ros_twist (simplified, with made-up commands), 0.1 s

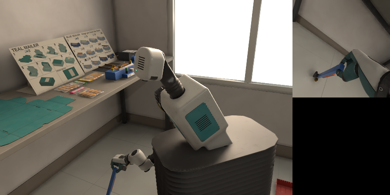R 408 -416 289, 25 -27 -93, 63 -68 37, 6, tips 16 32 124, 16 60 125, 7 45 63, -10 43 56, -22 42 51. Base. Camera 522 827 1277, -24 -89 -38, -96 28 -5

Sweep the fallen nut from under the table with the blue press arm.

twist: {linear: {x: -0.038, y: 0.037, z: 0.009}, angular: {x: 0.11, y: 0.10, z: -0.01}}
gripper: {position: 0.000}
thumb: {thumb_x: 0.000, thumb_y: 0.000, thumb_z: 0.000}
index: {index_x: 0.000, index_y: 0.000, index_z: 0.000}
middle: {middle_x: 0.000, middle_y: 0.000, middle_z: 0.000}
ring: {ring_x: 0.000, ring_y: 0.000, ring_z: 0.000}
little: {little_x: 0.000, little_y: 0.000, little_z: 0.000}
cmd_vel: {linear: {x: 0.000, y: 0.000}, angular: {z: 0.00}}
